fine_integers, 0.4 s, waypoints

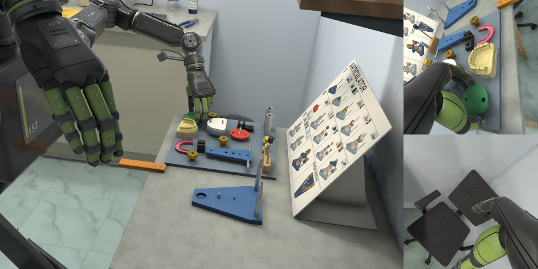R 356 -308 380, 0 0 -100, 86 -51 0, 96, tips 15 -12 123, 21 106 124, 4 106 125, -13 107 122, -28 104 102. L 336 450 33, 1 0 -100, -57 82 0, 51, tips 15 -15 124, 24 -81 125, 6 -81 125, -10 -42 57, -22 -41 52. Base. Camera 583 -726 645, -16 85 -49, 97 22 7
35583,-30773,37991,27237,15612,4,9600,1496,-1197,12308,2111,10566,12424,396,10619,12530,-1254,10669,12162,-2815,10436,10222,33624,45020,3260,-9310,29915,8,5146,1515,-1459,12425,2360,-8148,12517,571,-8062,12529,-975,-4172,5659,-2182,-4126,5161,0,0,0

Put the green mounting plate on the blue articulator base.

35614,-30853,37961,27244,15616,11,9600,1493,-1193,12310,2112,10562,12425,393,10616,12531,-1256,10666,12164,-2816,10434,10224,33610,45014,4736,-9329,29983,-86,3707,1608,-3234,12145,2279,-7175,12440,561,-7107,12342,-977,-4180,5628,-2148,-4122,5166,39,-13,2
